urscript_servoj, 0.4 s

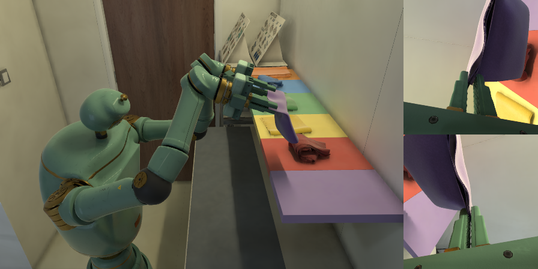R joints 122 11 -59 74 76 -108 -6, 633 -61 1438, 95 4 -31, 31 1 95, 4. L joints 105 -12 -18 73 41 -123 -27, 633 55 1439, 95 -3 -31, -31 1 -95, 10. Torso joints 302. Base. Camera 581 -808 1767, -16 86 -49, 99 17 -3
servoj([2.1240, 0.1861, -1.0266, 1.2960, 1.3180, -1.8911, -0.1107]) # right
rq_move(245) # right
servoj([1.8263, -0.2182, -0.3078, 1.2816, 0.7127, -2.1533, -0.4724]) # left
rq_move(231) # left
set_torso([0.302])
set_base([0.000, 0.000, 0.0000])

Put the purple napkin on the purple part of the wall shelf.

servoj([2.1245, 0.1855, -1.0268, 1.2964, 1.3184, -1.8926, -0.1090]) # right
rq_move(246) # right
servoj([1.8240, -0.2178, -0.3064, 1.2858, 0.7137, -2.1562, -0.4723]) # left
rq_move(239) # left
set_base([0.031, -0.030, -0.0368])
